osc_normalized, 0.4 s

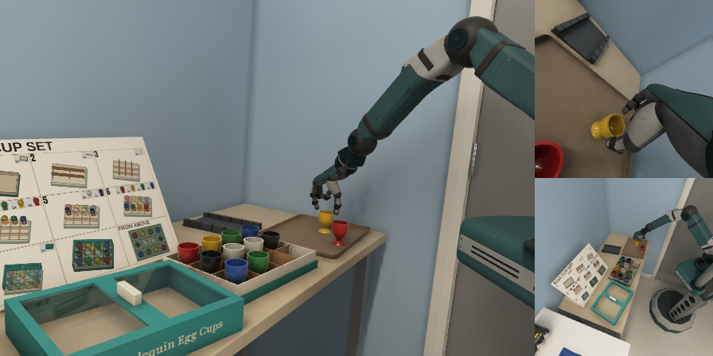R 655 285 77, 10 -14 -99, 79 62 0, 35, tips 15 12 124, 15 81 125, 7 43 74. Base. Camera -521 615 354, 98 -13 -16, -12 -99 6

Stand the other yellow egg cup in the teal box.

[-0.001, -0.005, -0.074, 0.000, 0.000, 0.000, 0.27, 0.000, 0.000, 0.000, 0.000, 0.000, 0.000, 0.000, 0.000, 0.000, 0.000, 0.000, 0.000]
